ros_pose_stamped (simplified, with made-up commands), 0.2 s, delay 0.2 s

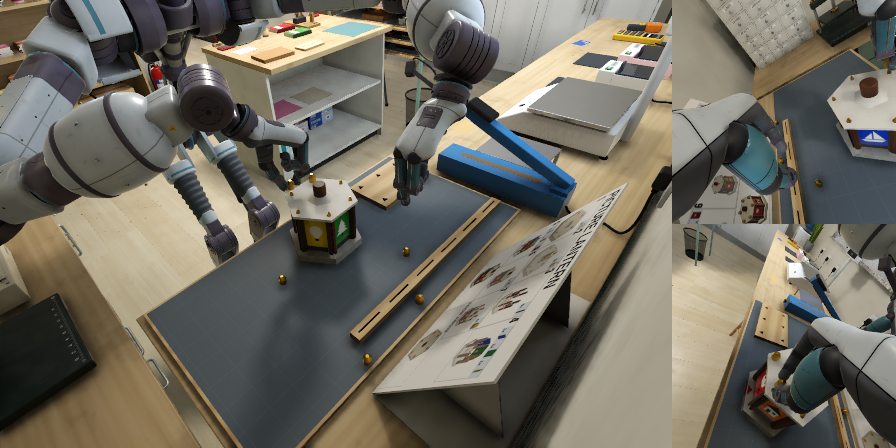R 612 -76 175, 1 3 -100, 25 97 3, 1, tips 23 43 153, 24 73 155, 9 55 79. L 839 47 188, 1 -3 -100, -19 98 -3, 16, tips 22 -32 154, 23 -83 155, 8 -54 93. Base. Camera 1161 -437 610, -57 49 -66, 70 71 -7
right_pose: {position: {x: 0.6117, y: -0.0765, z: 0.1752}, orientation: {x: 0.126, y: 0.992, z: 0.013, w: 0.003}}
right_gripper: {position: 0.0013}
right_thumb: {thumb_x: 0.0229, thumb_y: 0.0425, thumb_z: 0.1528}
right_index: {index_x: 0.0240, index_y: 0.0730, index_z: 0.1548}
right_middle: {middle_x: 0.0087, middle_y: 0.0555, middle_z: 0.0787}
left_pose: {position: {x: 0.8387, y: 0.0470, z: 0.1881}, orientation: {x: -0.094, y: 0.995, z: -0.016, w: 0.002}}
left_gripper: {position: 0.0159}
left_thumb: {thumb_x: 0.0217, thumb_y: -0.0324, thumb_z: 0.1537}
left_index: {index_x: 0.0227, index_y: -0.0832, index_z: 0.1549}
left_middle: {middle_x: 0.0084, middle_y: -0.0543, middle_z: 0.0931}
base: {forward: 0.0000, left: 0.0000, turn_left: 0.000}

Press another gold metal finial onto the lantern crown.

right_pose: {position: {x: 0.6109, y: -0.0773, z: 0.1677}, orientation: {x: 0.126, y: 0.992, z: 0.015, w: 0.000}}
right_gripper: {position: 0.0000}
right_thumb: {thumb_x: 0.0248, thumb_y: 0.0538, thumb_z: 0.1497}
right_index: {index_x: 0.0262, index_y: 0.0617, index_z: 0.1509}
right_middle: {middle_x: 0.0087, middle_y: 0.0555, middle_z: 0.0786}
left_gripper: {position: 0.0156}
left_thumb: {thumb_x: 0.0222, thumb_y: -0.0322, thumb_z: 0.1537}
left_index: {index_x: 0.0224, index_y: -0.0830, index_z: 0.1548}
left_middle: {middle_x: 0.0081, middle_y: -0.0538, middle_z: 0.0927}
base: {forward: 0.0000, left: -0.0001, turn_left: 0.000}
